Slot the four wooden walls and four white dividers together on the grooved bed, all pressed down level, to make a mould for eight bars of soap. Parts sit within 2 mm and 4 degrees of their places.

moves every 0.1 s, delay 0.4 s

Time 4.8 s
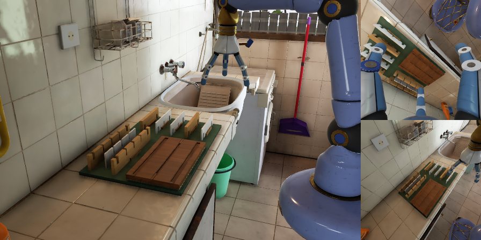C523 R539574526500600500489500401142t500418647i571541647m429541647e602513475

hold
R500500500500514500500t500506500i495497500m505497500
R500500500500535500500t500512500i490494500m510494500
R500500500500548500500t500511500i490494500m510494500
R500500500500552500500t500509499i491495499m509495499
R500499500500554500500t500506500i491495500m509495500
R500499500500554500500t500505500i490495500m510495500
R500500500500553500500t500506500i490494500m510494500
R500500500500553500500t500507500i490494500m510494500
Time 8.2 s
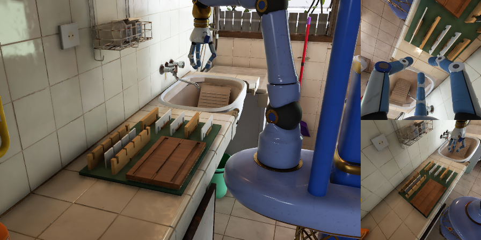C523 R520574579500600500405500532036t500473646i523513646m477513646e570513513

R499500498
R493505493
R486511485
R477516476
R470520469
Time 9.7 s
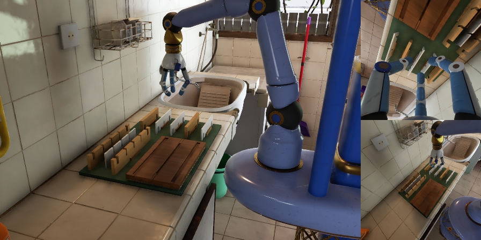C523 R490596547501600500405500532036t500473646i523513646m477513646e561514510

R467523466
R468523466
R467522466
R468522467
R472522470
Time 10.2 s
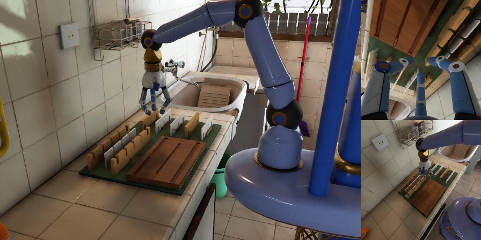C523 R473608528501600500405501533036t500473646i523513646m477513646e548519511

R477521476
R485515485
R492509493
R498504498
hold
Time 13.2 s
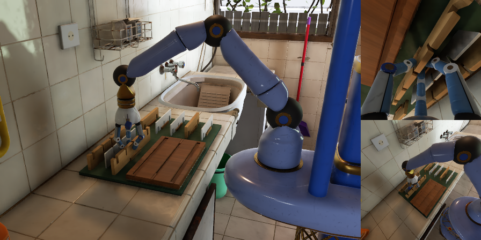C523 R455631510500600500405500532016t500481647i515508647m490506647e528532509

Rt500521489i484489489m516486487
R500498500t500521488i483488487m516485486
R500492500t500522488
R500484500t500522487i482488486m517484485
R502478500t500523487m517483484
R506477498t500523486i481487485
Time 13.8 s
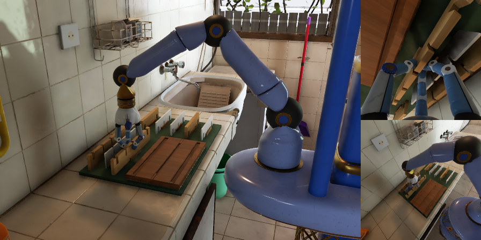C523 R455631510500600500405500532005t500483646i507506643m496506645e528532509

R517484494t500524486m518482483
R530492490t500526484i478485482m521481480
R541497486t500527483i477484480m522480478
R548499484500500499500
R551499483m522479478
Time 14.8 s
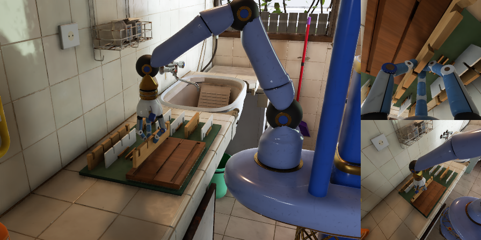C523 R480621502499600500405499532005t500484646i506506643m495505644e553516502

R521505493
R510503496
R504502498
Rt501527483m520478479
hold
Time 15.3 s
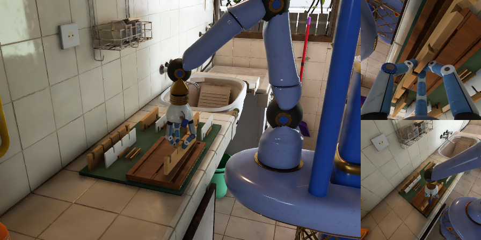C523 R502623495500600500405499532005t500484646i505506643m495505645e568511496

hold
R499502500502498499500
R499504500503497498500
R499506500503497498500t501527482m520477479
R500507500t501528482
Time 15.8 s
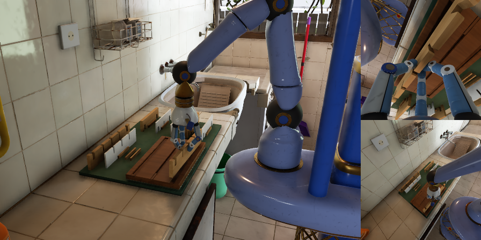C523 R503624494500600500405500532005t500484646i505506643m495505645e568511496

R501507500t501528482m519477479
R500506500t501528483m519477480
R500503500t501528483
R500502500t501528482
Rt501528482
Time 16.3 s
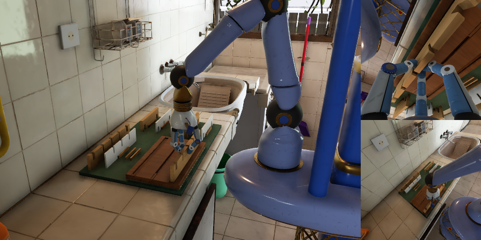C523 R503627494503600504404501529004t500484646i505506643m495505645e564512497

Rt501528482m518477480
Rt501522487i483488486m517484485
R500501500t500508496i494496496m505493496
R500499500t500499500i501500500m499500500
Rt500499500i501501500m499501500
Rt500499500i501501500m499501500
Rt500499500i501501500m499501500
Rt500497500i503501500m497501500
Rt500497499
R500494500t500496500i505502501m495502500
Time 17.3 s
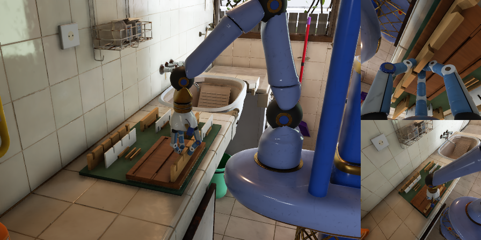C523 R503627494502600504404501529011t500480647i507507643m493507645e564512497

R500485500t500498500i507502502m491504501
R499479501t500500501i508503502m491504501
R497477502499501500500t500501500i506502502
R488481504i504502502
R476490508i503501502
R463497512i502500501m499500500
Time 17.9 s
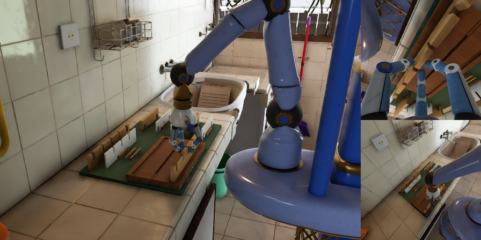C523 R503622494502600504404501529024t500476647i515510645m484510646e568511496

R455500516499501501500
R452500517
R451500517e461516517
R449500517500500501500
R450500518
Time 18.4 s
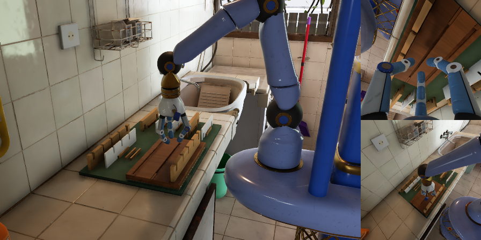C523 R489617499502600502405502530028t500478646i519511647m481512646e558514500

R450501517500501502500
R450502517
R455506516499500502500
R463511513
R474513509500501502500
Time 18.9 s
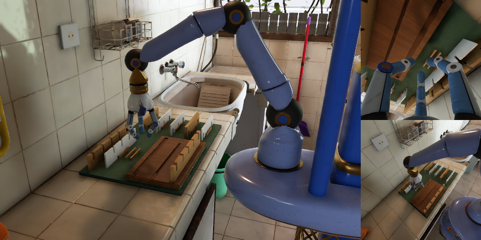C523 R462617508502600501405502531029t500478646i519511647m481512646e537524507

R485510504
R493506502
R498502501500500501500
hold
hold
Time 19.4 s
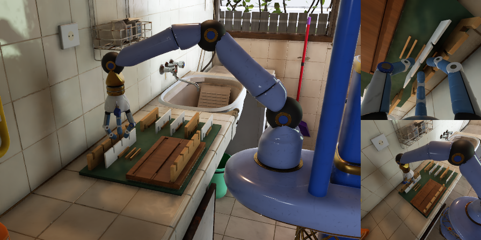C523 R445622514501600500405501532029t500478646i519511647m481512646e523537510

R500512500t500504500i495498500m503498500
R499523500
R499522500t500504500i495497500m503498500
R501513499t500504500i495497500m504498500
R502505499t500504500i495497500m503498500
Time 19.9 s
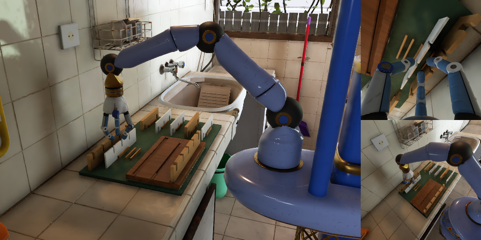C523 R445624514500600500405500532027t500478646i519511647m481511646e523537511

Rt500504500i495497499m504498500
Rt500504500i495497499m504498500
Rt500504500i495497500m504498500
Rt500505500m504497500
Rt500499500i501500500m504497500
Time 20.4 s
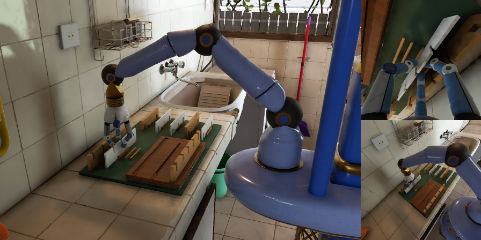C523 R445631514500600501405500532013t500485646i511507647m486508646e521539511

Rm504497500
Rt500507497i491494495m506496496
Rt500519490i478487485m517490487
R500500500t500527484i469482475m527484476
Rt500527482i470481472m528483474
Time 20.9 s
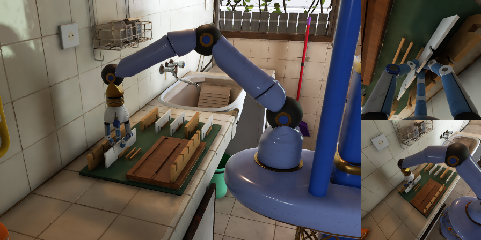C523 R445631514500600501405500532007t500486647i509506647m491506647e521539511

hold
R500498500
R500492500
R500484500i472481473
R502478500
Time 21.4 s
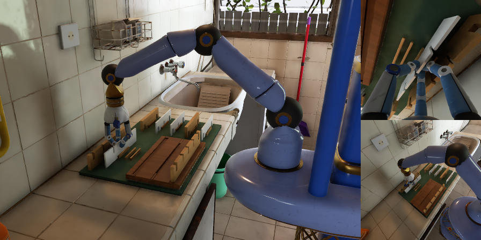C523 R445631514500600500405500532000t500490646i504504645m494504645e521539511

R505477499
R515484495
R527493490
R537497487
R543499485
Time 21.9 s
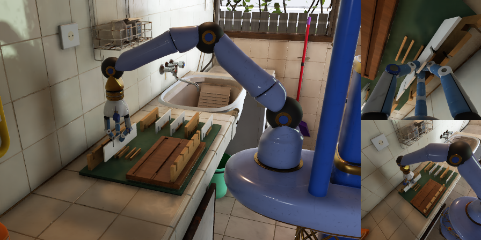C523 R446623513500600500405500532000t500490646i504505645m494504645e524536510

R546499484
R547500484
R546500484
R544501485
R538503487
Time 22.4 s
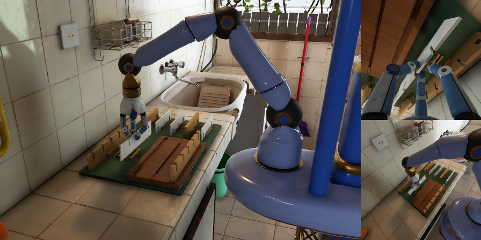C523 R465621507499600501405499532000t500490646i504505645m494504645e539523506

R530506489
R518506493
R509504497
R503502499
R501500500
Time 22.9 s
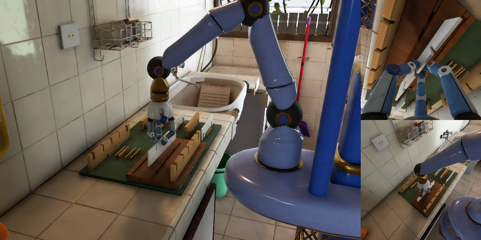C523 R486622499499600501405499532000t500490646i504505645m494504645e555515501

hold
hold
R500502500500498499500
R500505499499496499500
R500507499499496499500
R500507500
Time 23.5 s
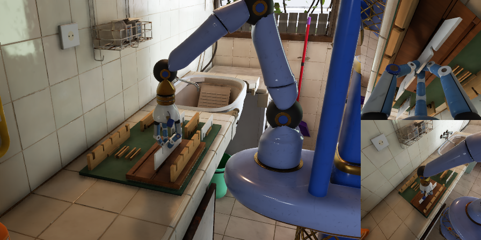C523 R488623499500600500405500532000t500490646i504505645m494504645e556514501

R500507500
R500506500
R500504500
Rt500525483
hold
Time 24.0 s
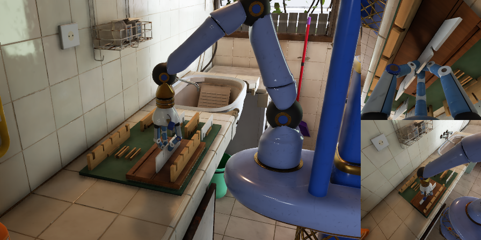C523 R488627498501600499404502528000t500490646i504505645m494504645e553516502

hold
R500500500t500513493i484489489m515491490
R500499500t500500501i499500500m501500500
R500499500t500499500i501500500m499500500
Rt500499499i501501499m499501499
Rt500499499i501500499m499500499
Rt500499499i501500499m499500499
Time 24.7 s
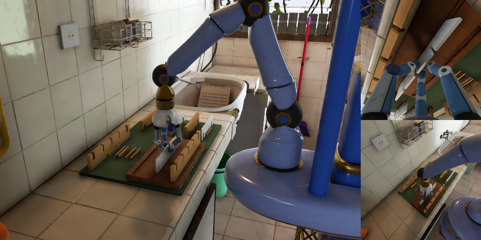C523 R488627498501600499404501528001t500489646i504505646m493505645e553516502

R500498500t500499500i502501500m499500500
R500490500t500492500i511505501m493504501
R500481501t500486500i517508501m488507501
R499477501501501501500t500489500i514506501m488506501
R494478502501501502500m492504501
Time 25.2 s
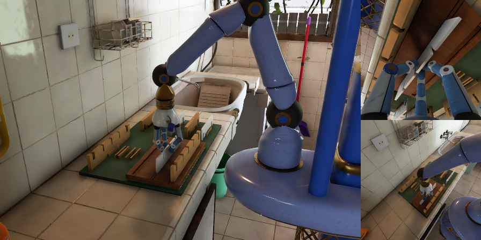C523 R488627498501600500404501528007t500486646i506507645m491506645e553516502

R483486506501501502500m496502501
R472494510500501502500
R461499513500501502500i501500500
R456500516501500502500e469515514
R454500517501500503500
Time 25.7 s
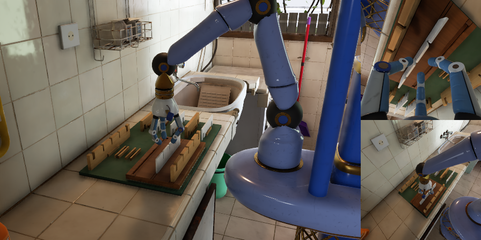C523 R485617500499600501404499529035t500473646i522513646m478513646e557514501

R453500517501501503500
R454500517501501503500
R453500517501501503500
R454501517501501504500
R455503516
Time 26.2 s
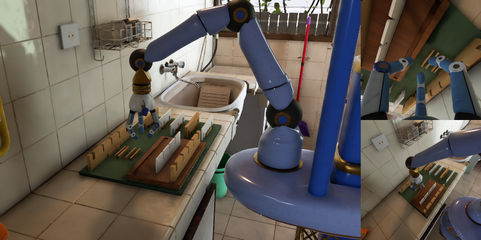C523 R463617507496600501405496530036t500473646i523513646m478513647e540522507

R462508514501500503500
R470513511501501503500
R481512506501501504500
R490509503
R496504501501500502500
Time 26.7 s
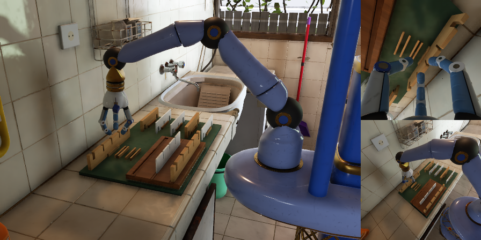C523 R439618516493600502405492531036t500473646i523513646m478513647e523537510

R499501501
hold
hold
R500512500t500502500i498499500m502499500
R499523500t500504500i496498500m504497500
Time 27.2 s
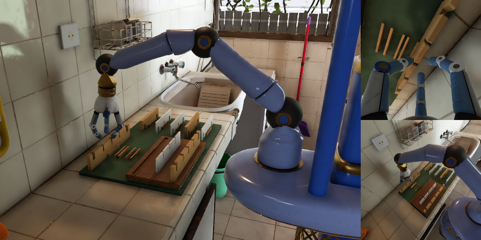C523 R434622517489599504406488532036t500473646i523513646m478513647e520541511

R500522500m504497500
R501513500t500504500i496498500m505497500
R501505499t500504500i496497500m505498500
Rt500504500m505498500
R500500500t500504500i496497500m505497500
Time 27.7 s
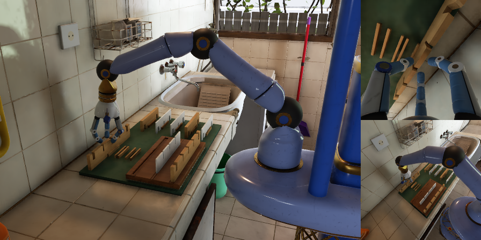C523 R433629518489599504406488532030t500477646i520512646m480511647e518543511

Rt500504500i496498500m505497500
Rt500504500i496498500m505497499
Rt500499500i496498500m505497499
Ri496497500m503498500
Ri496497500m500499500
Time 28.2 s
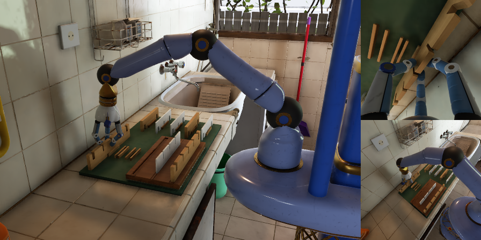C523 R434631517489599504406488532017t500482646i515509647m487508647e518543511

Ri495497500
Ri495497500
Ri495496500
Ri498498499m502499499
Rt500511495i487491490m514492491
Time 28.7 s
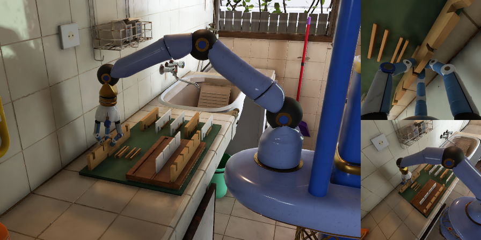C523 R434631517489599504406488532013t500480647i510506647m490507647e518543511

Rt500521489i476485479m525485481
R500498500t500528484i470481471m530482474
R500491500i471482473
R500484500m527484476
R502479500
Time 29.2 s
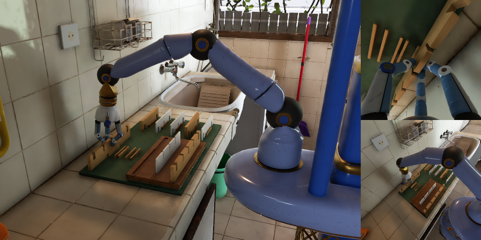C523 R434631517489599504406488532005t500481646i505504645m494504644e518543511

R506478498500500498500
R517483494499500497500
R530492489499500497500
R542496486499500497500
R550498482499500497500
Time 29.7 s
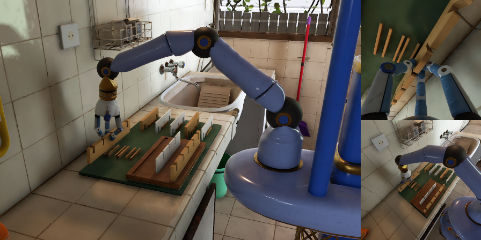C523 R435623517490599504406489532004t500482646i504504645m494504644e520540510

R552500482499500497500
R551501482499500496500
R544503485499500496500
R535506488499500496500
R522506493499500496500
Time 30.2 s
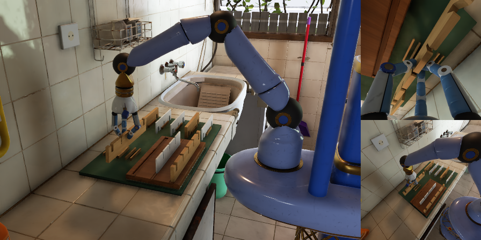C523 R457621510494600502406493532004t500482646i504504645m494504644e535526507

R511504496499500496500
hold
hold
hold
R500503500e498502504
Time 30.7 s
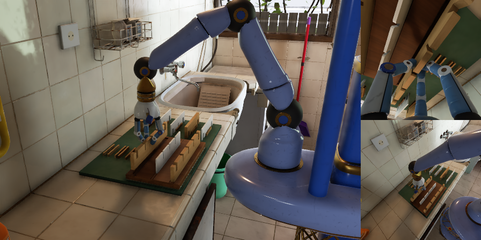C523 R472623504499600501405499532004t500482646i504504645m494504644e544520505

R499506500
R499507500501500500500
R500507500
R500507500
R500507500
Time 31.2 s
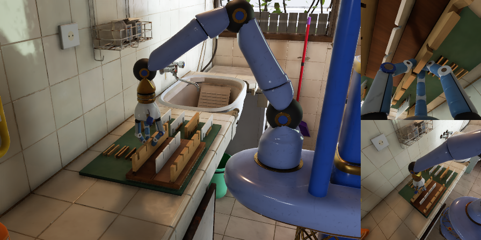C523 R472625504500600501405500532004t500482646i504504645m494504644e543521506

hold
hold
hold
R500501500t500514494i484490489m515491490
R500499500t500501500i499500500m501500500
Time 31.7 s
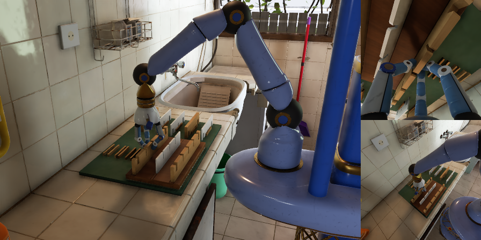C523 R472628504500600502405500532004t500482646i504504645m495504644e541522506

Rt500499500i501500500m499500500
Rt500499499i501501499m499501499
Rt500499499i501500499m499500499
Rt500498499i502501499m498501499
Rt500495500i508504500m493504501
R500494500t500494500i512506500m491505501
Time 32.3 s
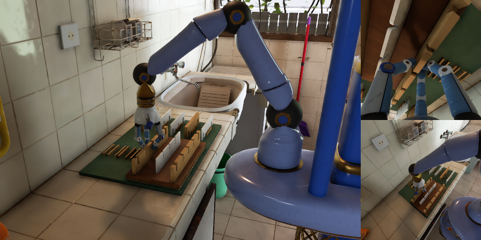C523 R472628504500600502405500532009t500479647i506505646m493505645e541522506

R500485500t500496501i511505501m491504502
R502479501t500500501
R503477503t500503500i503501501m496501501
R508481509t500504500m498501501
R518490518
R528497527
